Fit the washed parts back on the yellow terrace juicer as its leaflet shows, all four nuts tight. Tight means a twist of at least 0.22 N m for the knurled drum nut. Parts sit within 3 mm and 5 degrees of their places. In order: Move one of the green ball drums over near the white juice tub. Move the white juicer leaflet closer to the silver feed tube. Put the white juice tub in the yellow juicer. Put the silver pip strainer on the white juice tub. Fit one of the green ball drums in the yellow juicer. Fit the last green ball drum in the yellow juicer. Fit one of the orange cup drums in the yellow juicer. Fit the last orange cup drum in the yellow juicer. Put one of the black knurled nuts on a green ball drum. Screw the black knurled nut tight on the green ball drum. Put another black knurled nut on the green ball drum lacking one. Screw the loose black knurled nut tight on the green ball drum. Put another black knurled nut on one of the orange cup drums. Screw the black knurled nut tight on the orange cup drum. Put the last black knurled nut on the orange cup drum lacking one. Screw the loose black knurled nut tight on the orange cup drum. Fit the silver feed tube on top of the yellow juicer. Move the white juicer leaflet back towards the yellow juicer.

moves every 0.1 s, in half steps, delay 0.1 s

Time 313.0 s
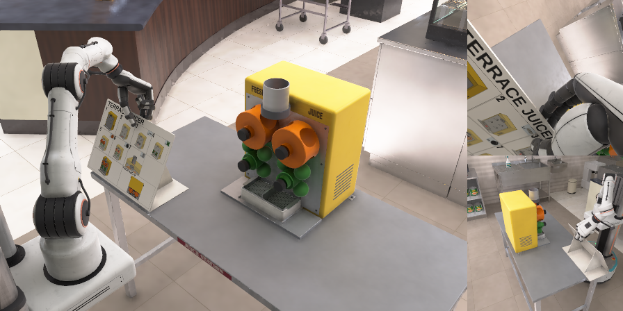C534 R406717639514588454566526570018t522545677i533584678m509586678r486557594l470556584e384633540

Rt500505500i500494500m500494500
Rt500506500i500493500m500494500
Rt500506500i500494500m500494500
Rt499506499i500495499m500494499
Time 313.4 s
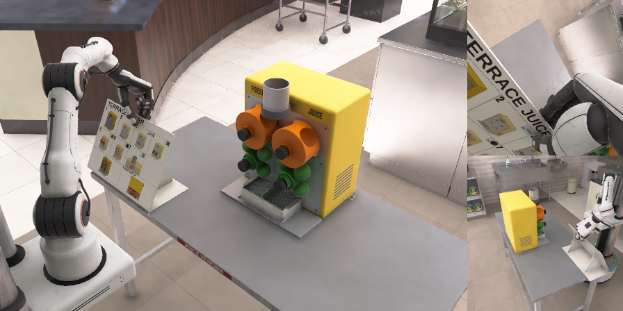C534 R406717639514588454566526570003t522552677i534575679m509578678r486557594l470556584e384633540

Rt500502499m500499499
Rt501512496i499494498m500496497r500500498l501500499
Rt503526490i497487495m499489494r500500496l501500496
Rt504538483i495481492m499483491r500500496
Ri495481491r500500496l501501496
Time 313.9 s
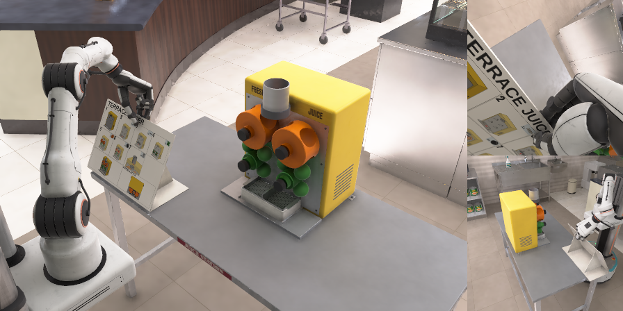C534 R406718639514588454566526570000t522556676i534573678m509576677r486557591l470556582e384633541

Rt504537483m498483491r500500496l501501496
Rr500501496
Rr500501496l500501497
R495494492503500497500t504537483r500501496l500501497
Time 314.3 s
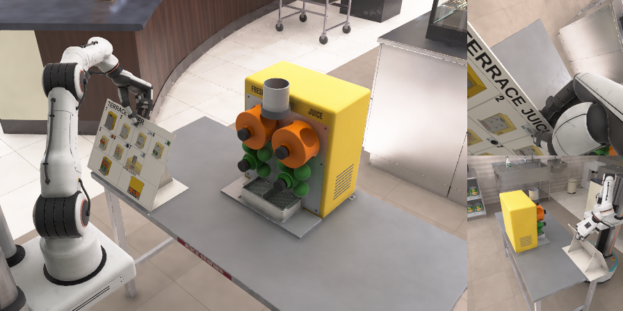C534 R406718639514588454566526570000t522556676i536572678m509576677r486557586l470557577e384633541

R484486481507500492500
R473478470511500489500r499501497l500501497
R467476464513500488500
R464476460514500486500t505537483i492481491r499502498l500501498
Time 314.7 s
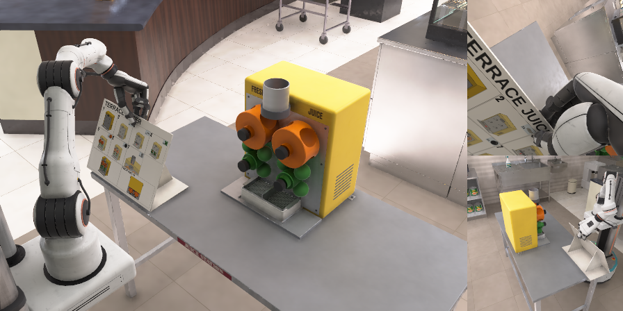C534 R403715635519589459568518571000t522556676i536572678m509576677r486558581l469558574e381626533

R463476458515500484500
R463476458515500484500
R465476458514500486500r500502499
R472476461511500487500
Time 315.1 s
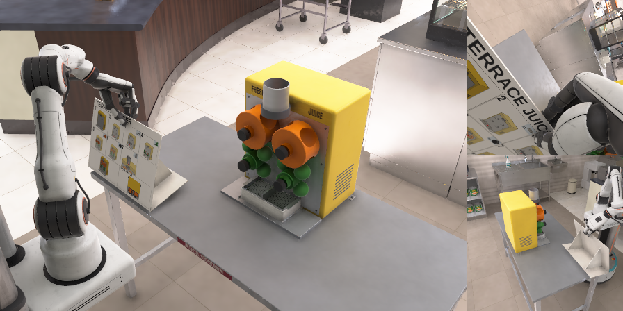C534 R395711627529591470569502572000t520556676i531573678m508576677r485560580l469559572e378620521

R479474460511500487500
R496472460508502490500
R516472459505502493500
R537478459503502497500
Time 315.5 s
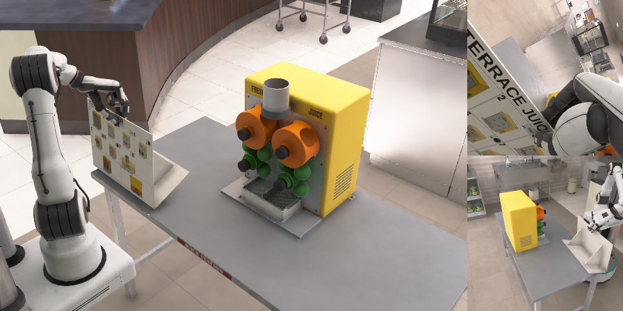C534 R393705619536590477569490572000t521556676i530573678m508575677r486561580l469559572e378615511

R554484454503504499500
R566490450
R569494449499504497500
R570496447
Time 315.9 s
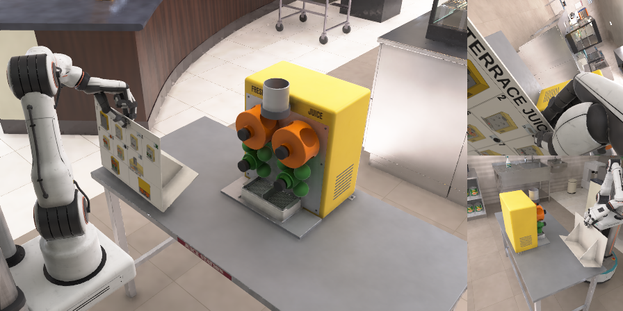C534 R405703610537590478570489570000t521556676i530573678m508575677r486561580l469559572e383612501

R570496446501502498500
R570496446
R572498446
R570498447
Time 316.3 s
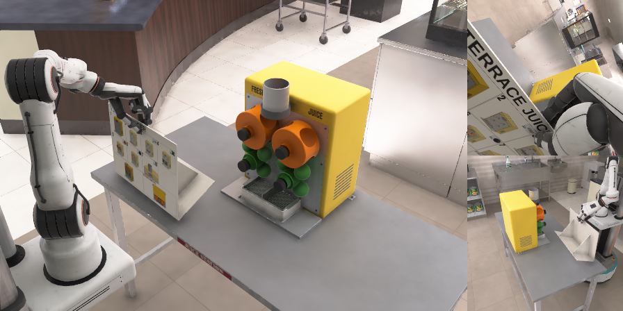C534 R420703599537590478571488570000t521556676i530573678m508575677r486561580l469559572e386609489

R567498449
R562502455498500499500
R559510463
R551516479497502503500
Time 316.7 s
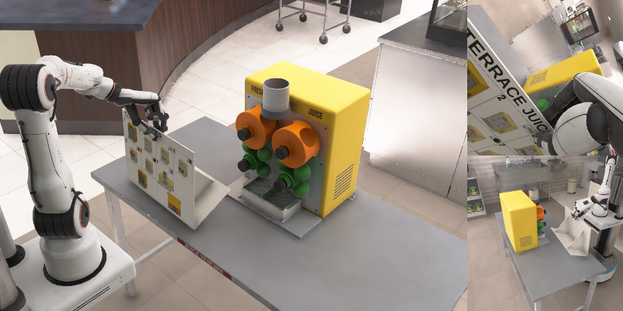C534 R435704589536590477571489570000t521556676i530573678m508575677r486561580l469559572e387609481

R545520496493502506500
R540522513489500506500
R537520525488500508500
R537516531487500512500
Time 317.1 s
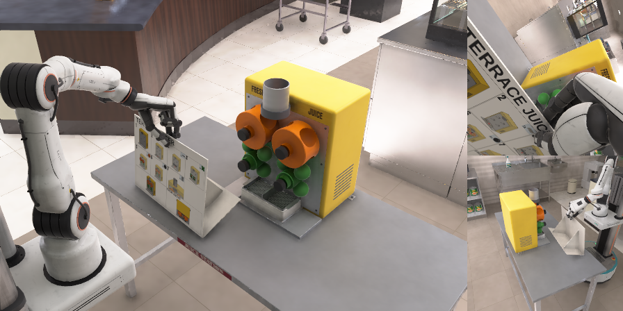C534 R444709589531590471572498570000t521556676i530573678m508575677r486561580l469559572e388609489

R539516537486500514500
R538518536487500512500t506536484
R536520535489500513500
R530520529489500511500
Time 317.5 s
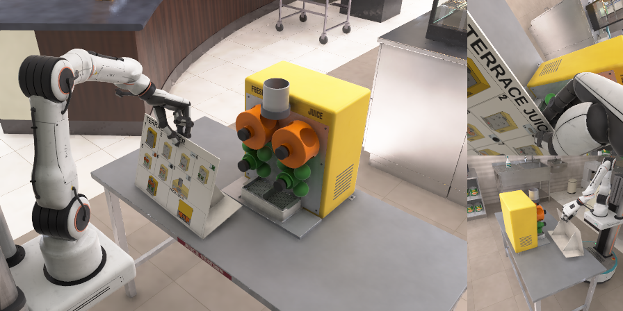C534 R452713596522589461571513569000t520556676i530573678m508575677r486561580l469559572e394612504

R527518525490500509500
R521514519493500508500
R515510512496500505500
R509504505
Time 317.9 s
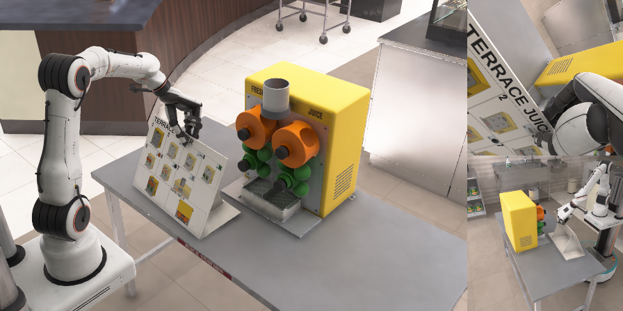C534 R457717602514587454570524567000t520556676i530573678m508576677r486561580l469559572e398616514

hold
R499498497
hold
R499498497500498500500
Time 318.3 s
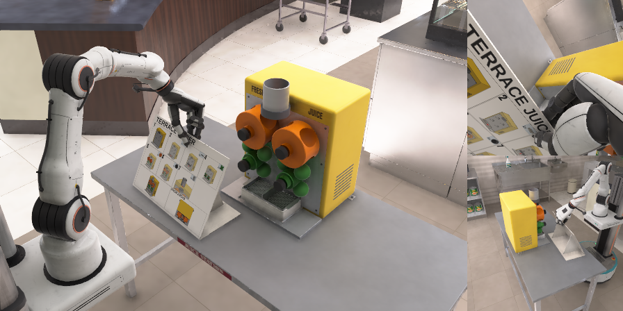C534 R457717602514587454570524567000t520556676i530573678m508576677r486561580l469559572e398617514

hold
hold
hold
R501500496t503518494i499489496m499491496
Rt501500500i500499500m500499500
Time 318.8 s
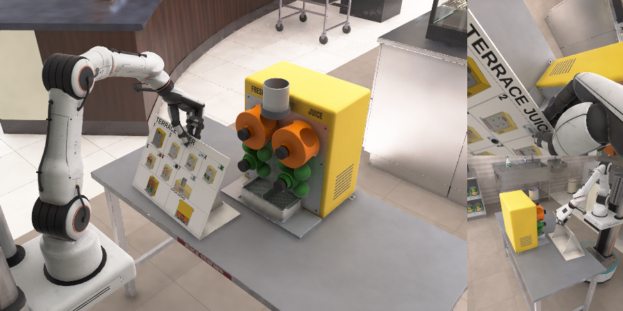C534 R457717602514587454569525568000t520556676i531573678m508576677r486561580l469559572e398616514

Rt500499500i500501500m500501500
Rt500499499i499501499m500501499
R499496497t500499499i499502499m500502499
Rt500498500i499502500m500502500
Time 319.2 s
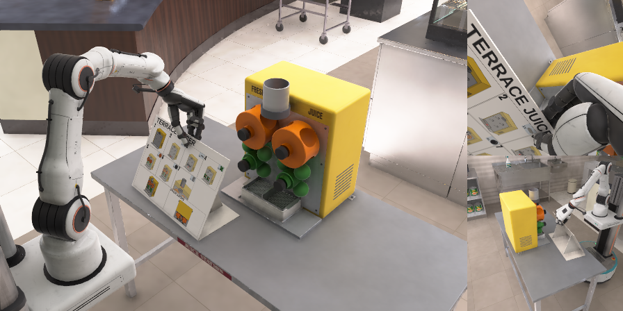C534 R457717602514587454569524568002t520553676i530576678m508578677r486561580l469559572e398616514

Rt500492501i501512501m500509500r500497504l501498504
Rt501487501i502518500m500515500r500496505l500498504
Ri503514499m501512500r500498508l501497505
Rr500499505l501498507
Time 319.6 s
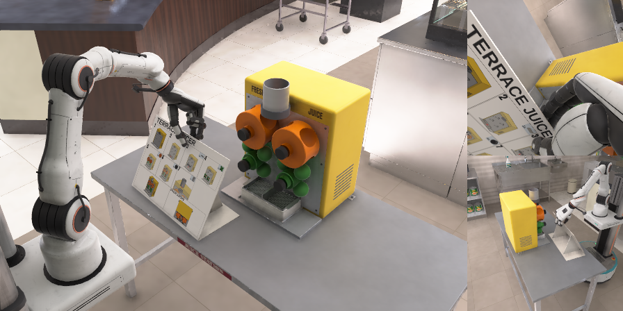C534 R457717602515587454569524568029t521542677i532592678m509592678r486557585l469557577e398616514

Ri501501500
Ri501500501r500500503l500500505
R501484498r500500503
R504458501r500500503
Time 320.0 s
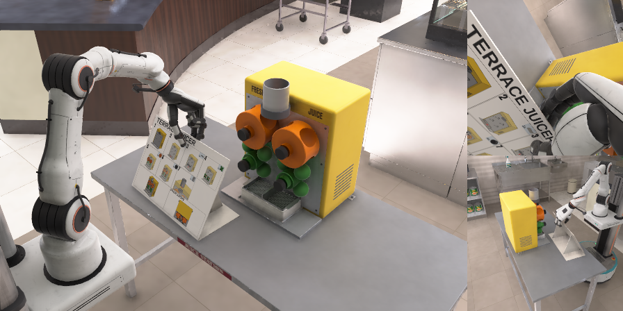C534 R457716602515587454569524568032t521540677i534594678m509593678r486557591l469555584e398616514

R501432498r500500503l501500501
R490414488
R479416477
R471428470
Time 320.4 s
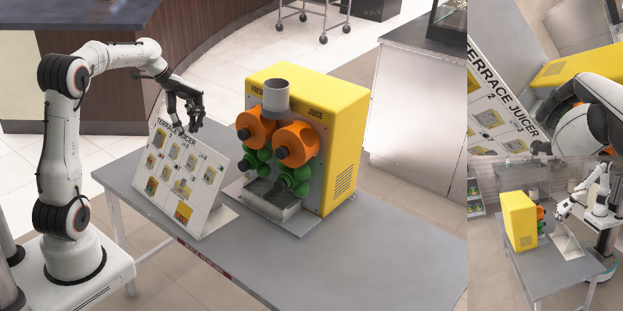C534 R455700601515588454569524568032t521540677i534594678m509593678r486557593l470555585e396614508

R474450468
R480464473
R489480483
R495492492
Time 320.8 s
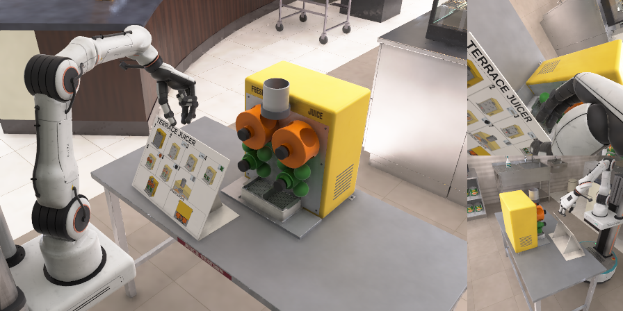C534 R451692596515588455569523568032t521540677i534593678m509593678r486557593l470555585e393612502

hold
hold
hold
hold
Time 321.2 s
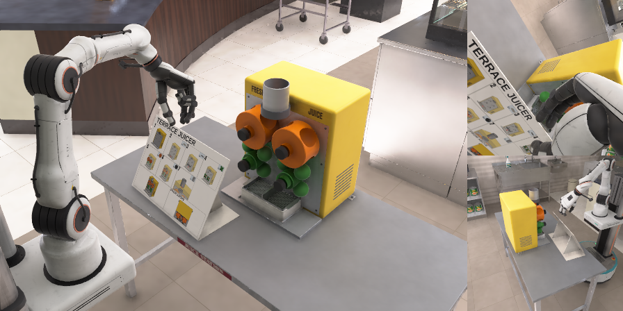C534 R451692596515587454569524568032t521540677i534593678m509593678r486557593l470555585e393612501

hold
hold
hold
hold
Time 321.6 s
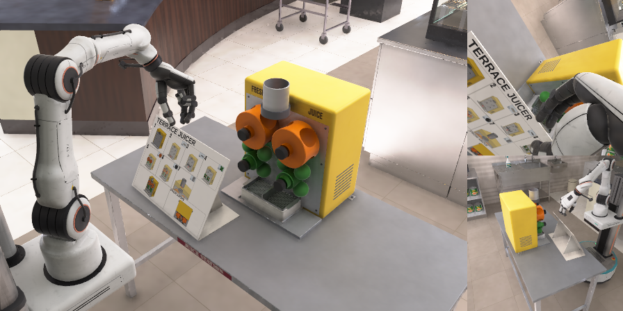C534 R451692595515587454569524568032t521540677i534593678m509593678r486557593l470555585e393612501

hold
hold
